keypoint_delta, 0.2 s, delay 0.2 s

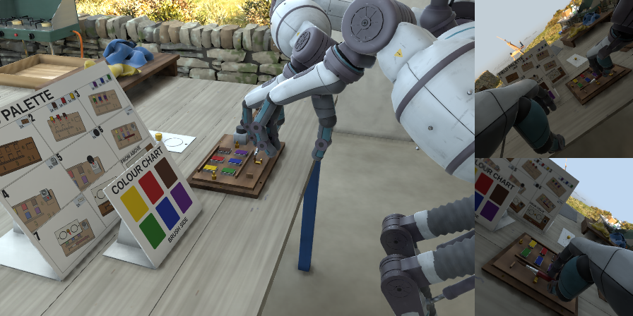R 59 466 963, 0 100 0, -95 0 31, 6, tips 21 43 153, 30 69 154, 6 70 154. L 103 349 685, 1 100 0, 93 -1 -38, 59, tips 21 -18 153, 30 -98 155, 6 -98 155. Base. Camera 540, 0 48 88, 100 1 0

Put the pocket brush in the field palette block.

R501520499493500501505500497t502514496i500492497m500497499 L500499501503500498495500501t500500500i500500500m500500500 B500500500
